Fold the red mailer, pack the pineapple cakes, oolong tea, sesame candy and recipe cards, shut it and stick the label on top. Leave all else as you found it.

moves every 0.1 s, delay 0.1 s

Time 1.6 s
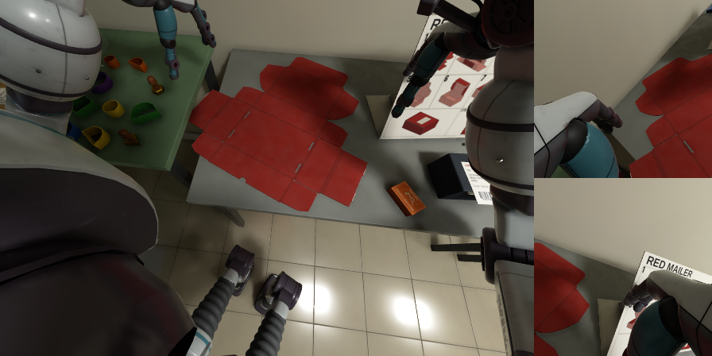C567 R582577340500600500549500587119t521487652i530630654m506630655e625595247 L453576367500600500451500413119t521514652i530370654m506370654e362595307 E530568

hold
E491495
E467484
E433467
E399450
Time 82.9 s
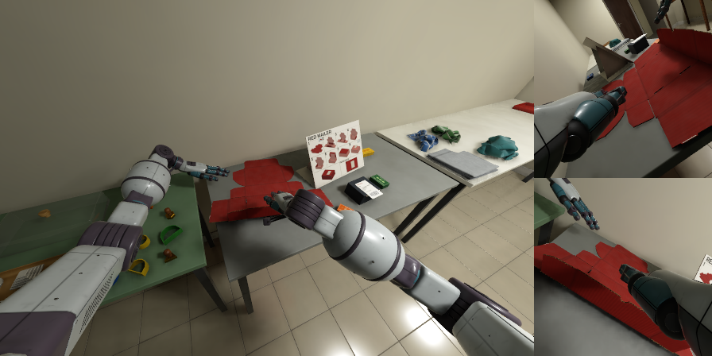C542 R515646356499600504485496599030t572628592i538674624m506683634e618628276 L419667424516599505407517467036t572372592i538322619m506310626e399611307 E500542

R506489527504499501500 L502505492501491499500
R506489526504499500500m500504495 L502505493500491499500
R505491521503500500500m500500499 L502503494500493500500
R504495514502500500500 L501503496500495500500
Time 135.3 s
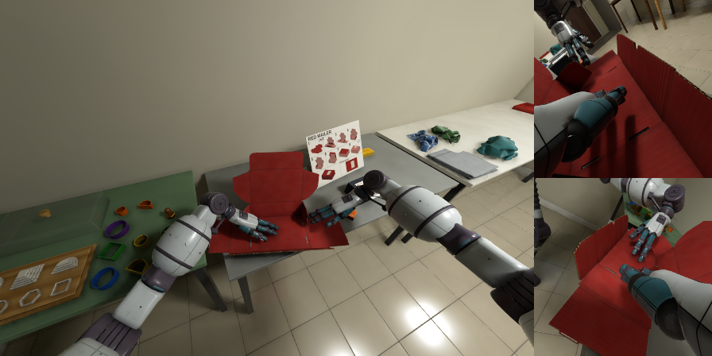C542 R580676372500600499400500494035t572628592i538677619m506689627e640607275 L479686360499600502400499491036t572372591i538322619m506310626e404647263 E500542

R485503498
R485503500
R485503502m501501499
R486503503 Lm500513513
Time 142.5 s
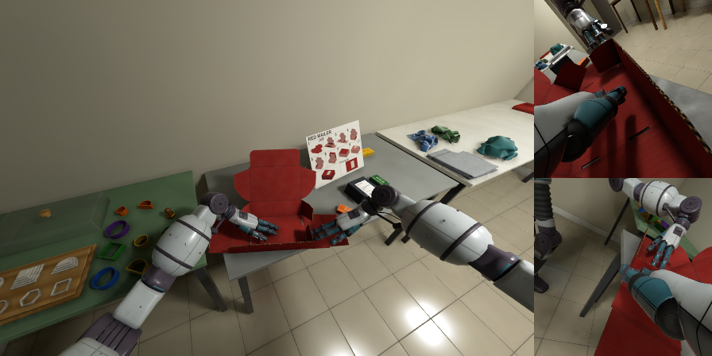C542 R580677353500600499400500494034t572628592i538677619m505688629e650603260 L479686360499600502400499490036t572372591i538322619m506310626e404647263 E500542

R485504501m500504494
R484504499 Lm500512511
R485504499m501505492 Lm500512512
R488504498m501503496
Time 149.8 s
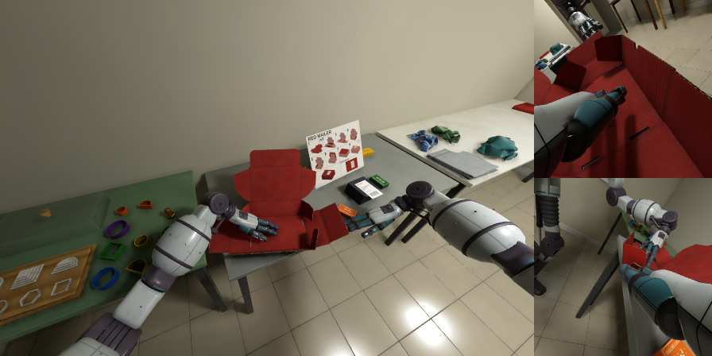C542 R611674359487599499401487494035t572628592i538677619m507689626e652600259 L479686360499600502400499490036t572372591i538322619m506310626e404647263 E500542

R490487507m499501499
R489488506
R489488505m499502498
R490488506
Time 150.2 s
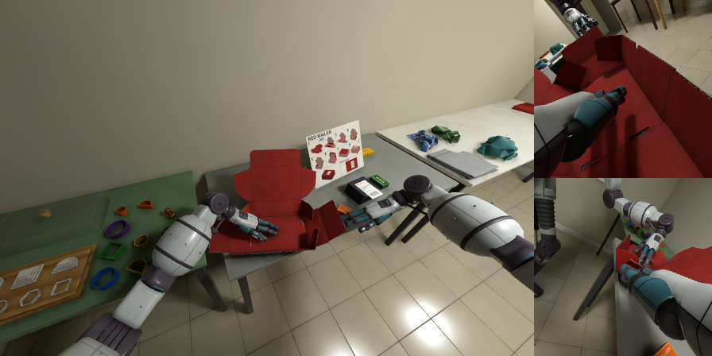C542 R606669362487599499401487494035t572628592i538677619m506689627e652598261 L479686360499600502400499490036t572372591i538322619m506310625e404647263 E500542

R489488506
R487489506m500502497
R485489504m500501498
R485490503m500502497
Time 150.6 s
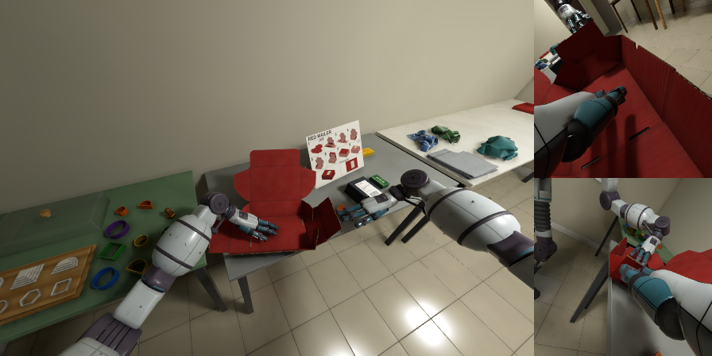C542 R601664364487599499401487494035t572628592i538677619m506690626e652598263 L479686360499600502400499490036t572372591i538322619m506310625e404647263 E500542

R485491502m499502498
R484491501
R484492502m499501499
R483492502m499501498
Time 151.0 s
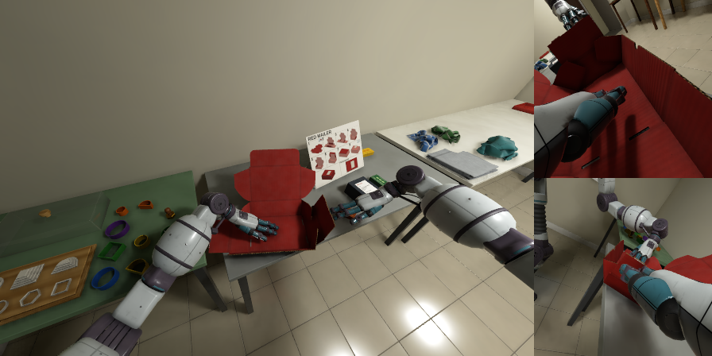C542 R596660364487599499401487494036t572628592i538677619m506691625e652598263 L479686360499600502400499490036t572372591i538322619m506310625e404647263 E500542

R484493502
R483494501m500501499
R483496501e499499504
R483497500
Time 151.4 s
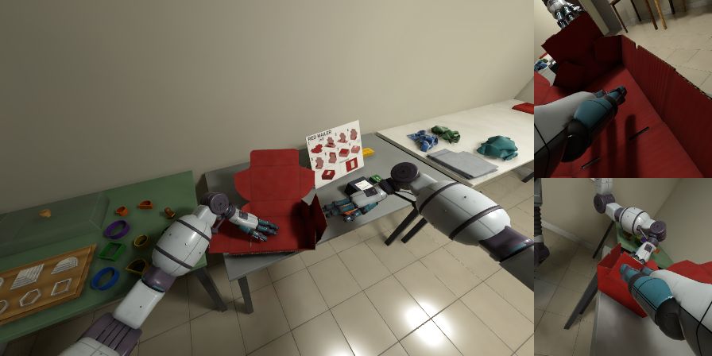C542 R588656364487599499401487494036t572628592i538677619m506690625e651598265 L479686360499600502400499490036t572372591i538322619m506310625e404647263 E500542

R483497500
R483498500
R483499500
R483500500 Lm499513514
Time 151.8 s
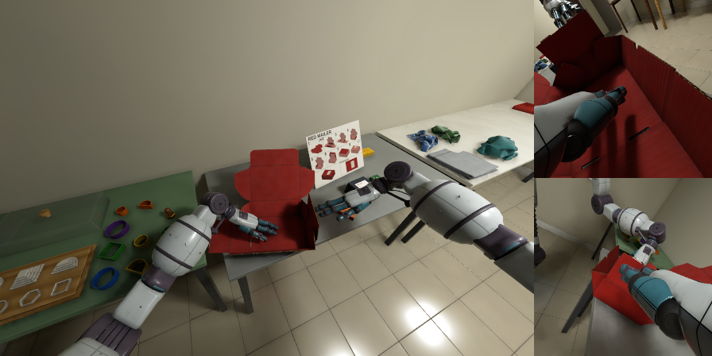C542 R582655364487599499401487494035t572628592i538677619m506690625e650599266 L479686360499600502400499490036t572372591i538322619m506310625e404647263 E500542

R482501500
R482502500
R482503500
R483504500 Lm500515514
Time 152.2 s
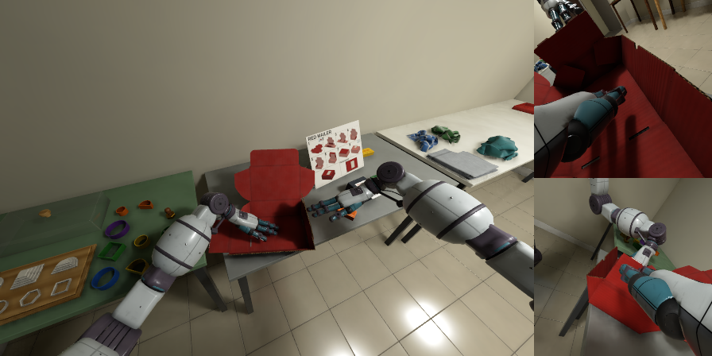C542 R575655364487599499401487494035t572628592i538677619m506690625e648601267 L479686360499600502400499491036t572372591i538322619m506310626e404647263 E500542

R487504500
R491503500m500501498 Lm500514513
R495502500 Lm500513512
Rm500500499
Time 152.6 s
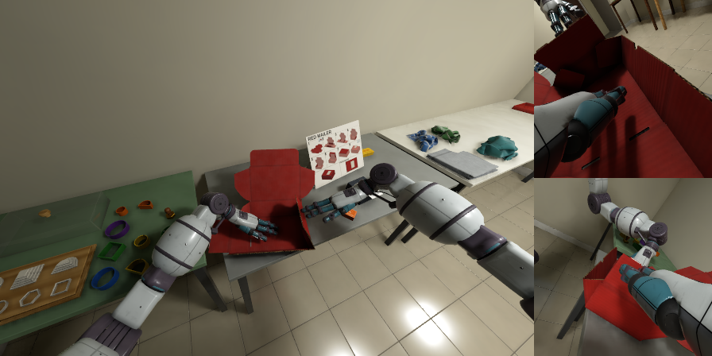C542 R569657363487599499401487494035t572628592i538677619m506690625e646603268 L479686360499600502400499491035t572372591i538322619m506311626e403647263 E500542

Lm500512512
hold
Rm500499501
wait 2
R505500501m501499502
R511499502
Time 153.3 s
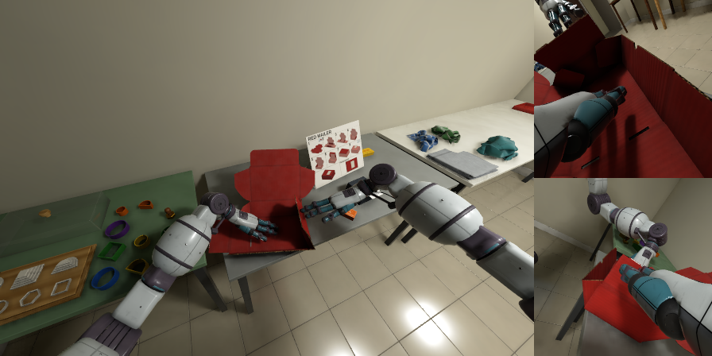C542 R569657363486599499401486494035t572628592i538677619m506689625e646603268 L479686360499600502400499490036t572372591i538322619m506310625e404647263 E500542

R518499502
R522499502m500501500
R524499502m500501499
R524500502
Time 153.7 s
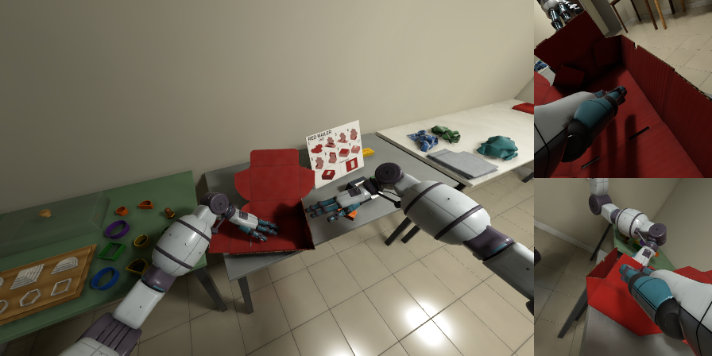C542 R577656364486599499401486494035t572628592i538677619m507690626e649600266 L479686360499600502400499490036t572372591i538322619m506310625e404647263 E500542

R524501502499500499500m500496504e506491498 Lm500513513
R525503503499500498500m500502496
R525502503500500497500
R524502503500500497500m499507491
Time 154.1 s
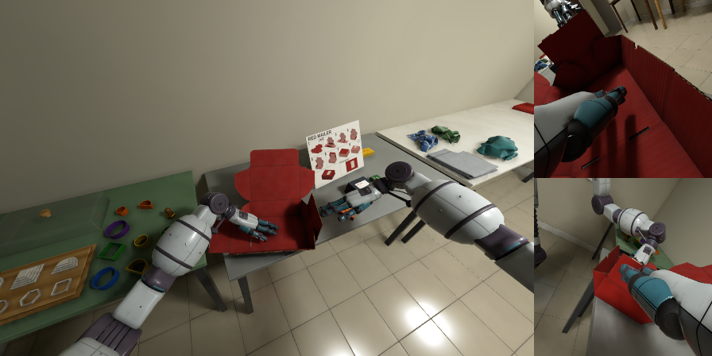C542 R585656364487599499401487494032t572628592i538677619m507684633e650598266 L479686360499600502400499490036t572372591i538322619m506310625e404647263 E500542

R523498502500500497500m499506491 Lm500514514
R522496502500500497500m499505492
R522493502500500496500m500501498
R521491501500500495500
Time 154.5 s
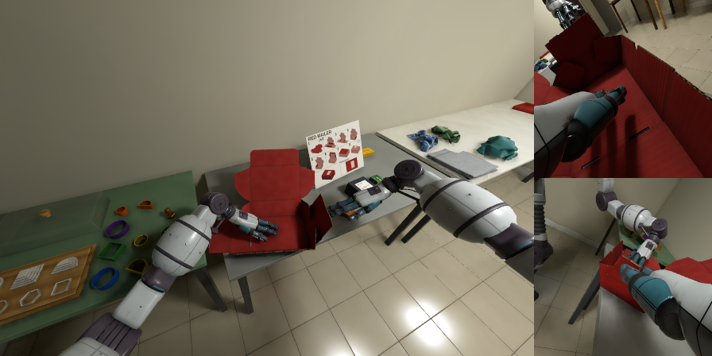C542 R596655365491600499401491494034t572628592i538677619m506687629e653595265 L479686360499600502400499490036t572372591i538322619m506310626e404647263 E500542

R517486500500500494500m500500499
R512483498500501494500m500501499
R505480498500501494500m500506493
R499478498500502494500m500506493
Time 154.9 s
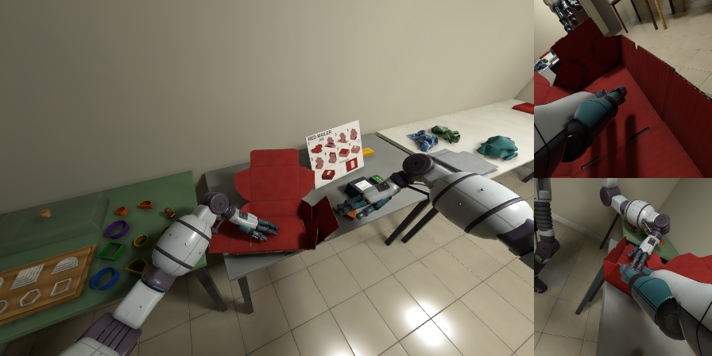C542 R603650365498600499400498495032t572628592i538677619m506684633e655591264 L479686360499600502400499490036t572372591i538322619m506310626e404647263 E500542

R495477497500502493500
R495478497500501493500
R495482498500501495500m500501499
R496488500500501497500e503492502
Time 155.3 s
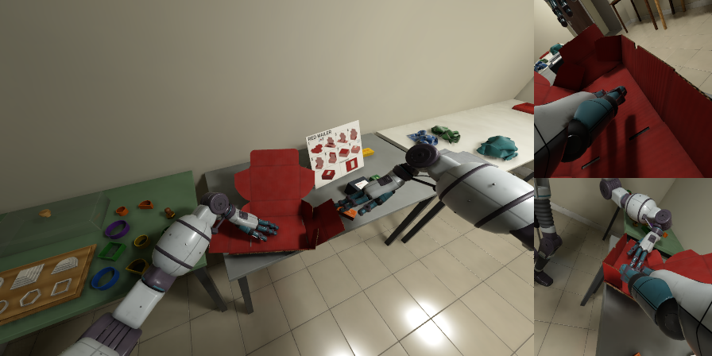C542 R602641363508600500400508497034t572628592i538677619m506687630e657586263 L479686360499600502400499490036t572372591i538322619m506310626e404647263 E500542

R498495500m500501498
R500498501m500501498
hold
Rm500501499
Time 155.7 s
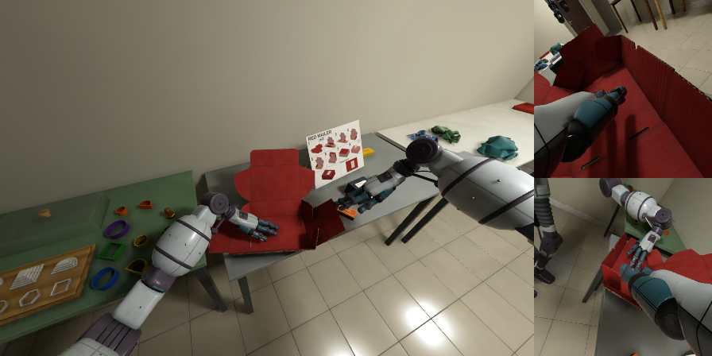C542 R601637363511599500401511498033t572628592i538677619m506685631e658584264 L479686360499600502400499490036t572372591i538322619m506310626e404647263 E500542

R499501500m500501499 L498506499
R492500499500500498500m500505494 L496499497
R485499499500501497500 L493490495497500506500m500513513
R480498498500501496500 L491484493
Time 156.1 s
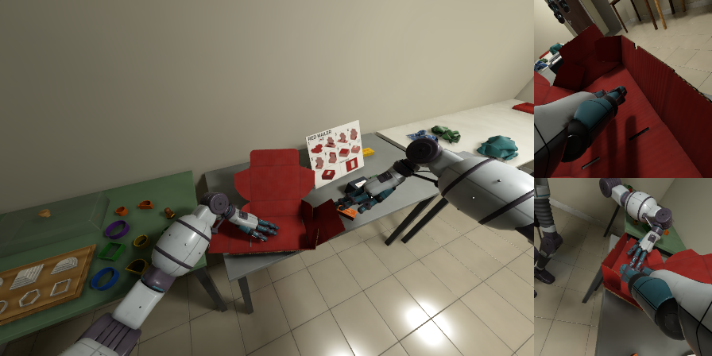C542 R599637362512599500401512498033t572628592i538677619m506686631e657584264 L478684359498600501400498490034t572372591i538322619m506314629e402646263 E500542

R479498497500501496500 L491482492m501509508
R480499496500501496500m500501499 L490480491498499503500m501502502
R481499496500501496500 L489478488498498501500m500491492
R481499496500501496500m500501498 L485479483499496501500m500489490
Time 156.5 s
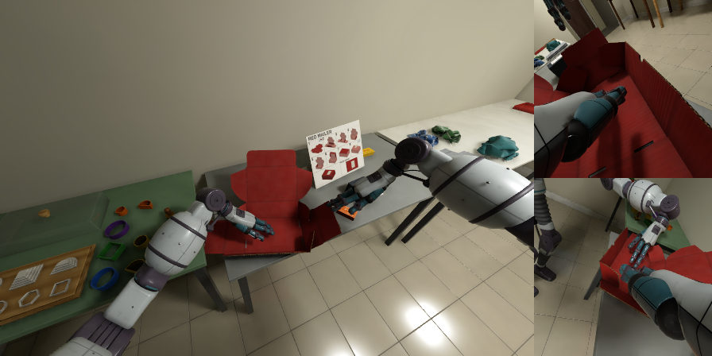C542 R593636361517598500402517500034t572628592i538677619m506687630e657585266 L475678356495600499401495490029t572372591i538322619m506324639e399645263 E500542

R480499496500502496500m500501498 L481480479500495501500m500491490
R480500495500502496500 L477480475500494500500m500495494
R480500496500501496500m500501499 L475479472499493500500m500497496e479497472
R480502497499501496500m500505494 L474480470499493500500
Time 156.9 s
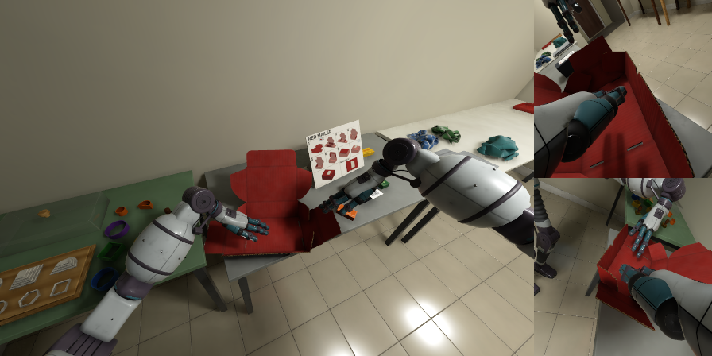C542 R585635359523597499403523502033t572628592i538677619m506684632e655586269 L468669348494600499402494483035t572372592i538322619m506313628e391643256 E500542

R480504497499501496500 L474481469500492500500
R479509497500501497500 L475483468500492500500
R479512496500501496500m500504495 L477485467499492501500
R478515495500501496500 L479489466499491501500e483494461
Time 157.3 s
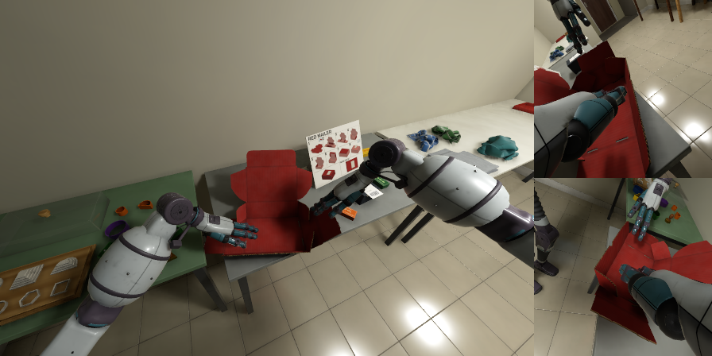C542 R577637358529596499404529503033t572628592i538677619m506686631e651589273 L457661335495600499404495472035t572372592i538322619m506311626e382641242 E500542

R478516496500501496500 L482494465500490500500
R478517497500501497500m500500499 L485498464500490500500
R477518497500501497500m500501499 L487500463500491501500e491494452
R478518496500502496500m500501499 L490503464500491501500
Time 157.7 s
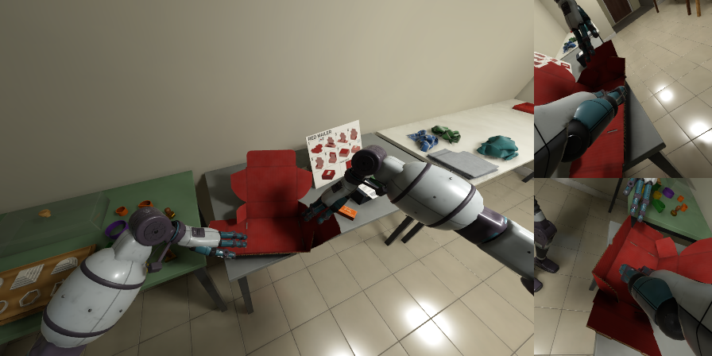C542 R567644357534594498406534505033t572628592i538677619m506685632e645595278 L449657319495600498409494458035t572372592i537322619m506311626e374638219 E500542

R479518496499502496500m500501498 L492505465500490500500
R482517497500501497500m500502497 L493506468500490501500
R483517497500501497500m500502496 L495507471500491501500
R485516497m500504496 L497510476500493501500e508497461
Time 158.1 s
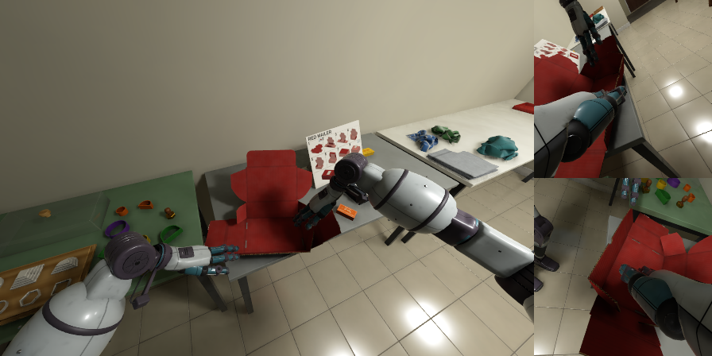C542 R559651355539592496408539507034t572628592i538677619m506687629e640600281 L445659306494600498416494446035t572372592i537322619m506311626e374635200 E500542

R487516497500501498500 L498514481500494500500
R491515498m500501499 L498518487501494500500
R493515499500501499500m500501499 L499520491500495500500
R494514499m500502497 L500520495500496501500
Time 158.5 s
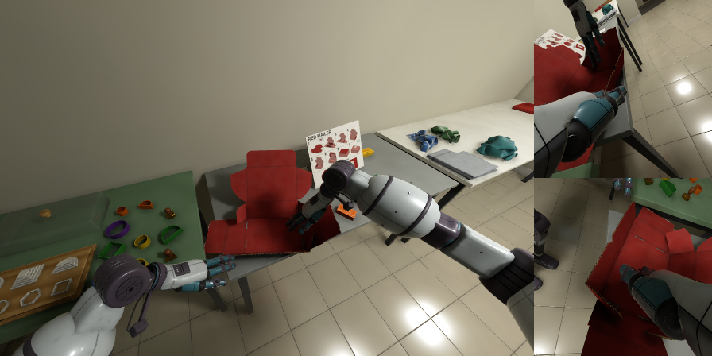C542 R554657355542591496409542508035t572628592i538677619m506690626e637603283 L444664299495600498421495439035t572372592i537322619m506311626e377635189 E500542

R495513498m500502497 L501520498500496501500
R494513498500500499500m500502497 L502518502501497500500
R494513498m500502497 L502516504501497500500e512507495
R493514499500501499500m500503496 L501514507
